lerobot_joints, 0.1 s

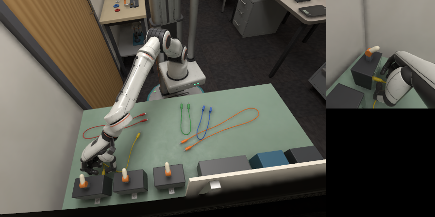R joints 38 38 66 -47 48 78, 689 -562 42, 44 -9 -89, -18 -98 1, 14, tips 24 42 155, 25 92 157, 9 62 105, -14 57 94, -30 55 84. Torso joints 287. Base. Camera 927 -282 748, -56 8 -82, 27 96 -9
{"j1.pos": 37.9, "j2.pos": 38.4, "j3.pos": 65.9, "j4.pos": -47.0, "j5.pos": 47.5, "j6.pos": 78.3, "grip.pos": 10, "thumb_x.pos": 23.9, "thumb_y.pos": 41.6, "thumb_z.pos": 154.5, "index_x.pos": 24.5, "index_y.pos": 92.2, "index_z.pos": 156.6, "middle_x.pos": 8.6, "middle_y.pos": 61.9, "middle_z.pos": 105.3, "ring_x.pos": -14.0, "ring_y.pos": 56.9, "ring_z.pos": 94.0, "little_x.pos": -30.0, "little_y.pos": 55.3, "little_z.pos": 84.4, "t1.pos": 287.1, "forward.pos": 0.0, "left.pos": 0.0, "turn_left.pos": 0.0}

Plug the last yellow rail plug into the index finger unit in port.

{"j1.pos": 40.8, "j2.pos": 33.5, "j3.pos": 71.3, "j4.pos": -35.6, "j5.pos": 39.3, "j6.pos": 68.1, "grip.pos": 24, "thumb_x.pos": 20.3, "thumb_y.pos": 26.4, "thumb_z.pos": 165.6, "index_x.pos": 21.5, "index_y.pos": 106.9, "index_z.pos": 168.1, "middle_x.pos": 8.6, "middle_y.pos": 61.4, "middle_z.pos": 105.2, "ring_x.pos": -14.1, "ring_y.pos": 56.9, "ring_z.pos": 93.1, "little_x.pos": -29.7, "little_y.pos": 55.3, "little_z.pos": 84.2, "t1.pos": 287.1, "forward.pos": -0.1, "left.pos": 0.0, "turn_left.pos": 0.0}
